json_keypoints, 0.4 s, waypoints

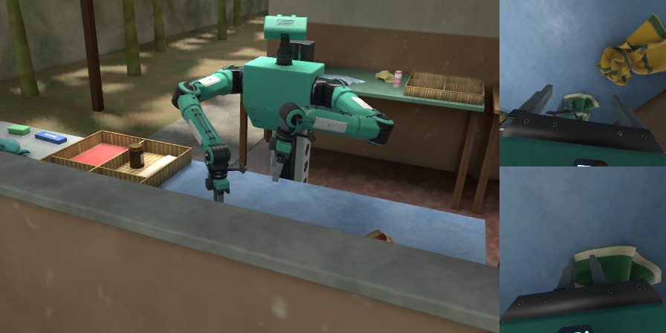R 708 8 29, 0 0 -100, 68 73 0, 26. L 674 212 203, 8 -20 -98, 92 39 0, 110. Base. Camera 2099 734 903, -84 -36 -41, -41 91 2
{"right": {"points": [708.3, 7.5, 149.3, 692.7, -8.8, 29.2, 724.0, 24.8, 29.3]}, "left": {"points": [665.0, 235.8, 319.7, 734.2, 237.0, 202.2, 614.8, 186.9, 202.8]}, "base": [0.0, 0.0, 0.000]}

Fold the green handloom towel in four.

{"right": {"points": [707.4, 9.0, 138.4, 692.4, -8.2, 18.4, 722.7, 26.3, 18.5]}, "left": {"points": [664.6, 235.9, 319.7, 733.8, 237.1, 202.2, 614.4, 186.9, 202.8]}, "base": [0.0, 0.5, 0.000]}
